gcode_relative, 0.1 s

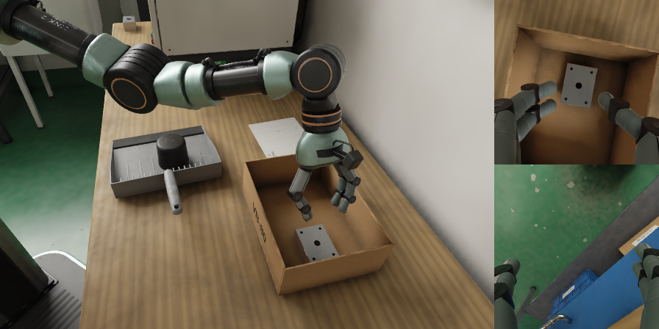R 544 -237 793, 0 0 -100, 0 100 0, 126, tips 0 -75 146, 12 74 147, -12 74 147. L 728 347 940, 30 -18 -94, -60 -80 -4, 47, tips 0 33 145, 12 -30 147, -12 -31 146. Camera 774 -35 1368, -34 64 -68, 86 50 4

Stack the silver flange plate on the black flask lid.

T2 G91 G1 X0.0 Y0.0 Z0.0 A0.0 B0.0 C0.0 S37.5
T2 M100 (thumb) 0.0 9.4 2.9
T2 M100 (index) 0.0 -7.8 2.1
T2 M100 (middle) 0.0 -6.2 2.0
